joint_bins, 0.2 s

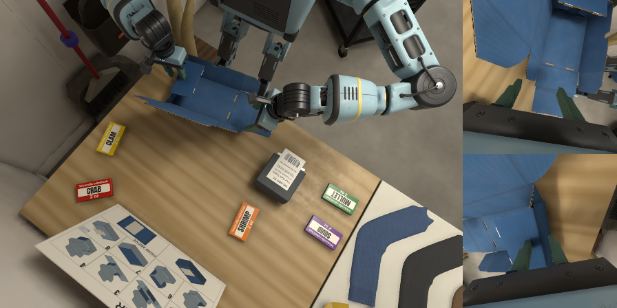R joints 57 35 -57 124 61 -100 63, 346 -112 895, -3 18 -98, 15 -97 -18, 35. L joints 79 63 -83 126 79 -58 -20, 367 180 914, 7 -44 -89, -99 -15 0, 70. Torso joints 480. Base. Camera 742 265 1766, -27 -10 -96, -48 88 4

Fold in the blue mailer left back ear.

128 128 128 128 128 128 128 79 122 124 126 118 126 136 120 162 128 128 128 128
